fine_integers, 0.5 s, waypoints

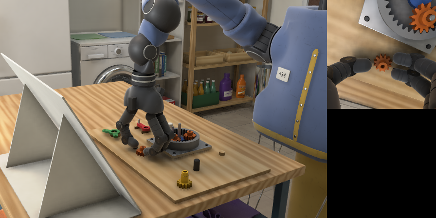R 750 40 19, 0 0 -100, -38 93 0, 34, tips 0 -28 159, 15 28 160, -15 28 160. Camera 1212 891 450, -50 -81 -31, -86 51 3
75037,3971,1936,-6048,30818,16,3381,0,-2831,15861,1517,2798,16043,-1517,2804,15979

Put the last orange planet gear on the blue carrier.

75058,3962,1765,-6035,30812,25,2124,0,-2232,15693,1517,2181,15846,-1517,2141,15835
